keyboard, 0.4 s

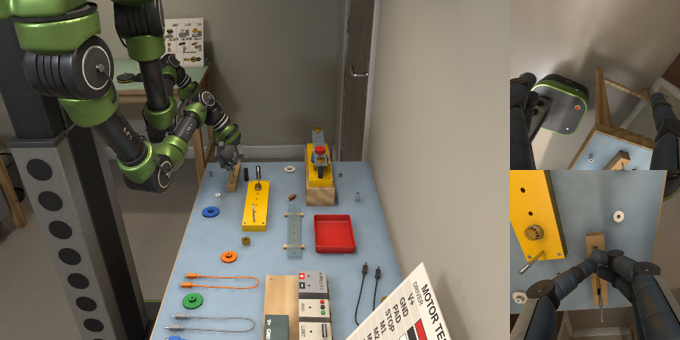R -125 751 1297, 0 100 0, -100 0 8, 0, tips 0 -7 144, 12 4 144, -12 8 147. L -296 737 1673, -1 100 -1, 96 1 26, 126, tips 0 75 145, 12 -74 147, -12 -74 147. Base. Camera 851, -3 51 86, 100 5 0

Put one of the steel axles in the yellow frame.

R> r3
